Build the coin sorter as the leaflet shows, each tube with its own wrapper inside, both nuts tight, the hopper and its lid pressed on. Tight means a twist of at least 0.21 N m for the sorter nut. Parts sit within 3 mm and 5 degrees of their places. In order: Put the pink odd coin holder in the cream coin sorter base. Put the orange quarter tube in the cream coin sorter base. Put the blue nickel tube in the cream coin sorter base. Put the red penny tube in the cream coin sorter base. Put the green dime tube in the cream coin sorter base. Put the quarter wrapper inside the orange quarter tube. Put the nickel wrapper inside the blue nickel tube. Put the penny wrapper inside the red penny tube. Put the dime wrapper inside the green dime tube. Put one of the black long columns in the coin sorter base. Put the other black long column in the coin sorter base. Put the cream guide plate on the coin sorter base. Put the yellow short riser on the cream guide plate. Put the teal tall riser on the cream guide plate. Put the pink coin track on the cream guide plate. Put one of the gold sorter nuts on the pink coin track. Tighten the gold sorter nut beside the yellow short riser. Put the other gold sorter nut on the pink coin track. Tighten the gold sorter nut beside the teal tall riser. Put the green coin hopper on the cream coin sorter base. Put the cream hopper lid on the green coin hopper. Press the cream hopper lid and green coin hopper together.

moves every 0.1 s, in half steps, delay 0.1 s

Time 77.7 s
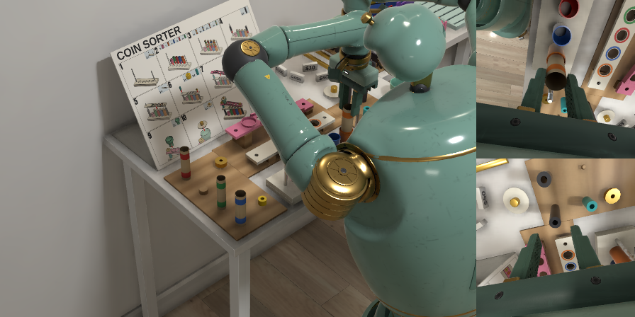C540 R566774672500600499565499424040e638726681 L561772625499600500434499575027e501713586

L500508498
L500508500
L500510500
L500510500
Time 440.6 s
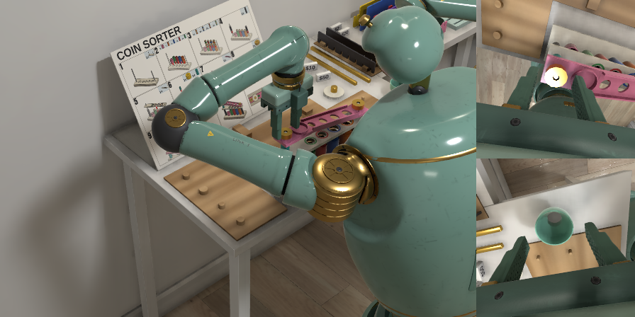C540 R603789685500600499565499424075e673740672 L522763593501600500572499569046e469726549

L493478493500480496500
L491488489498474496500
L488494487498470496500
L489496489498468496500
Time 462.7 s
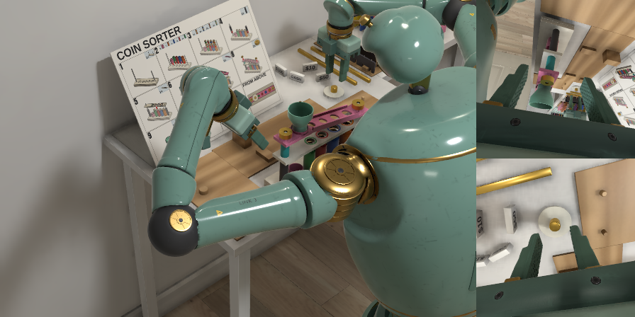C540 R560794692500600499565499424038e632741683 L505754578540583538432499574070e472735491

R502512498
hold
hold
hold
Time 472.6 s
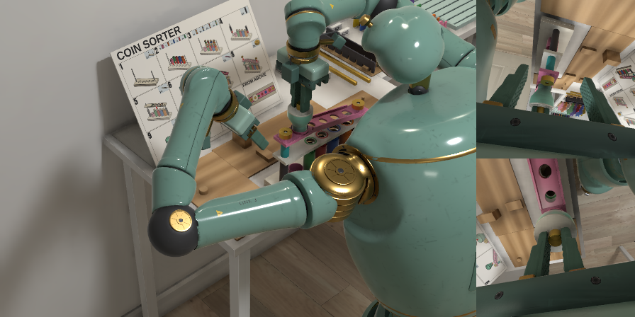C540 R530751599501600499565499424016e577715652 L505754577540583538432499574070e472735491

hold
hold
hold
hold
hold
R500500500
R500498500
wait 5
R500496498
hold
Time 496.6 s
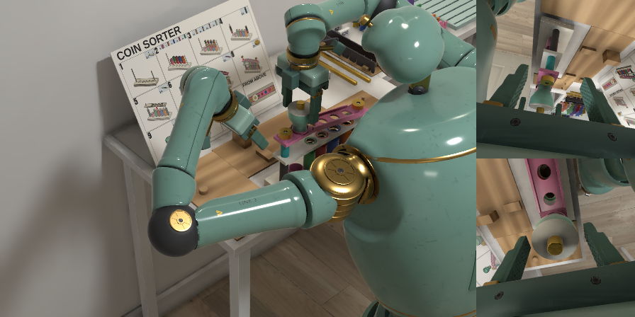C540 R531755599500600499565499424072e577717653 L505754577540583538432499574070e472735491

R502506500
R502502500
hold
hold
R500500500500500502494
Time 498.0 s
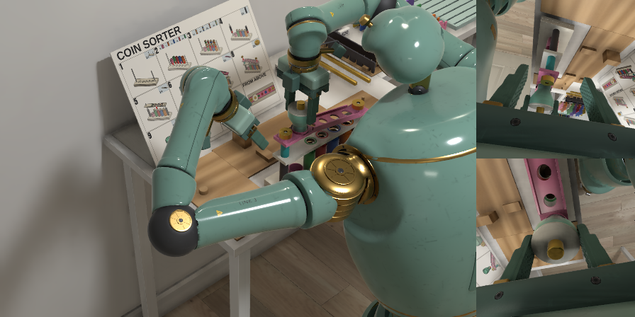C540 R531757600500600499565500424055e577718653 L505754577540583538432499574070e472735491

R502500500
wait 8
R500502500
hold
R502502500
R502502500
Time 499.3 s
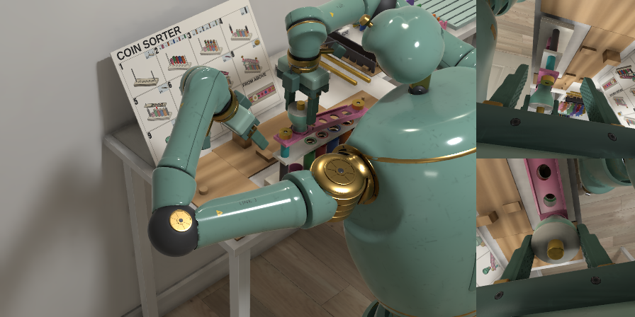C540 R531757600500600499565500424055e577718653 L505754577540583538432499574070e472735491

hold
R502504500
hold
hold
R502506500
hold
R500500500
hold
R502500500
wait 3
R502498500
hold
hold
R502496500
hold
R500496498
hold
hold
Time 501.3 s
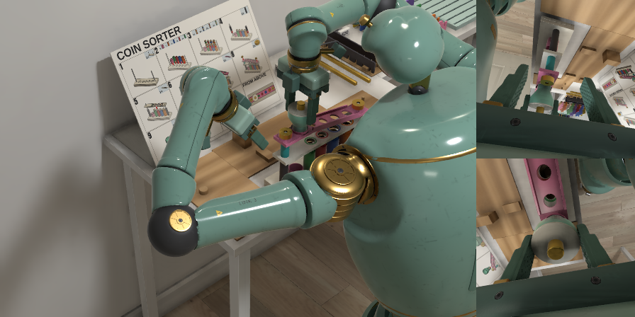C540 R531757600500600499565500424055e577718653 L505754577540583538432499574070e472735491

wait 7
R500494498500500500521
hold
R502496500
hold
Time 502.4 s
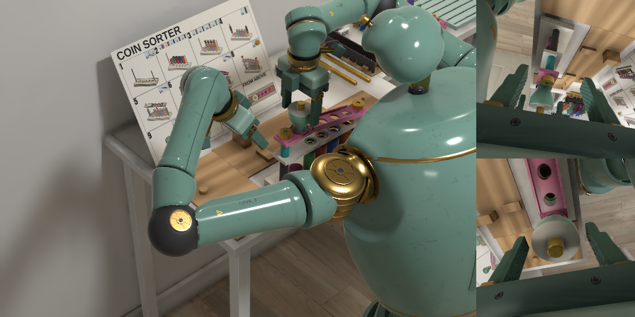C540 R531756599500600499565500424076e577718653 L505754577540583538432499574070e472735491

R502496500
R502486498
R502468498
R502448500
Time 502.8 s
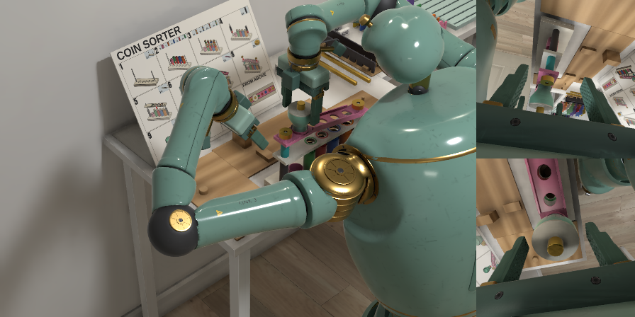C540 R531755599500600499565500424076e577717653 L505754577540583538432499574070e472735491

R504438504
R513440511
R525452521500500498500
R540464534
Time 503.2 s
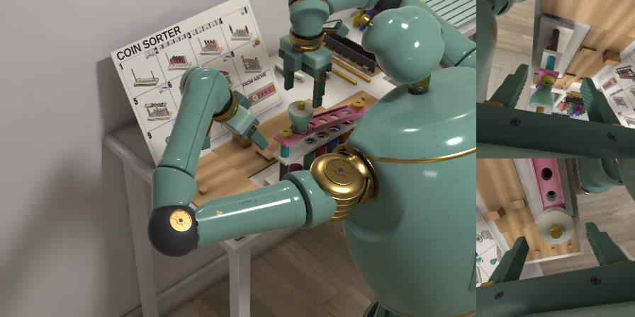C540 R531745600500600499565500424076e580708651 L505754577540583538432499574070e472735491

R549472541
R551476543
R551476543
R553478542
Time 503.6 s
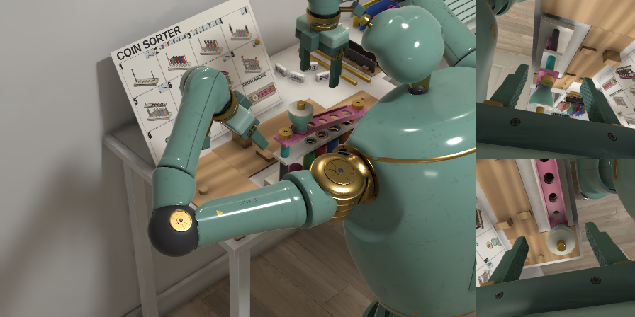C540 R542737609500600499565499424076e589705658 L505754577540583538432499574070e472735491

R553478542
R553478542
R553476542
R551478541
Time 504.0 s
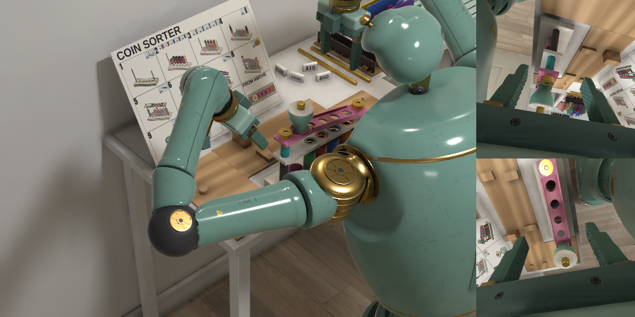C540 R553732618500600499565499424076e602703665 L505754577540583538432499574070e472735491

R542482533
R531488523
R515492512
R506496503502500500500
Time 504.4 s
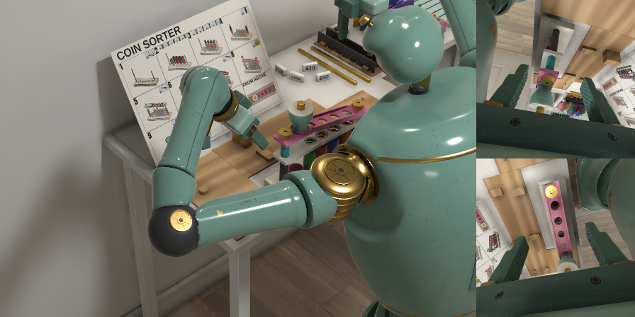C540 R562728625500600499565499424076e613701668 L505754577540583538432499574070e472735491

hold
hold
R500500500
hold
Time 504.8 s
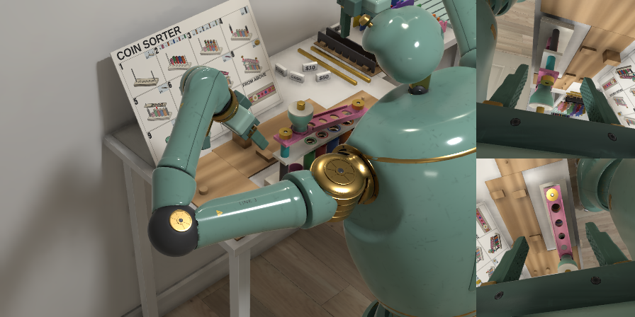C540 R563728626500600500565499424076e614700668 L505754577540583538432499574070e472735491

hold
hold
hold
hold
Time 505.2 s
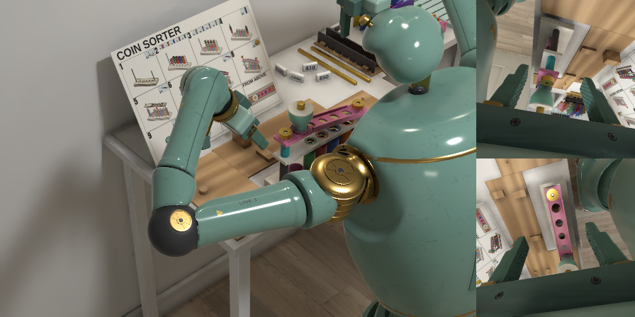C540 R563728626500600500565499424076e614700668 L505754577540583538432499574070e472735491

hold
hold
hold
hold
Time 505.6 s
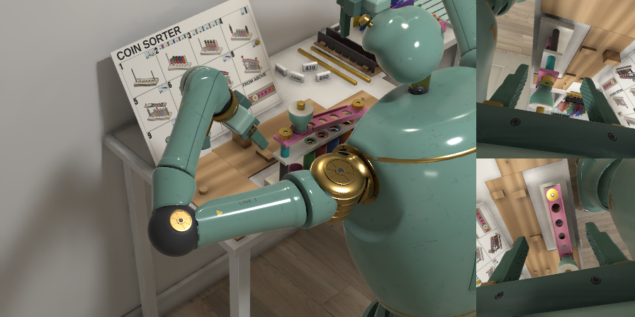C540 R563728626500600500565499424076e614700668 L505754577540583538432499574070e472735491

done
